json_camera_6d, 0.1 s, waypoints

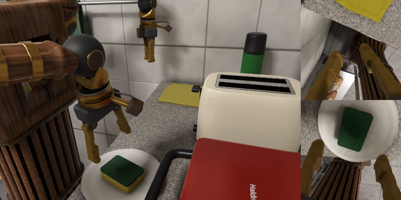R -91 93 500, 11 80 59, -59 53 -61, 85. L -4 -181 937, 4 89 45, 32 41 -85, 30. Camera 430, -5 -89 -45
{"right": {"position": [-0.091, 0.093, 0.500], "rotation": [0.802, 0.279, -0.528, -0.588, 0.528, -0.613], "gripper": 0.085}, "left": {"position": [-0.004, -0.181, 0.937], "rotation": [0.945, -0.178, 0.275, 0.325, 0.410, -0.852], "gripper": 0.030}}

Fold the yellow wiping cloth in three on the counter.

{"right": {"position": [-0.126, 0.055, 0.470], "rotation": [0.808, 0.281, -0.518, -0.582, 0.524, -0.622], "gripper": 0.085}, "left": {"position": [0.016, -0.149, 0.965], "rotation": [0.814, -0.289, 0.503, 0.579, 0.347, -0.737], "gripper": 0.030}}
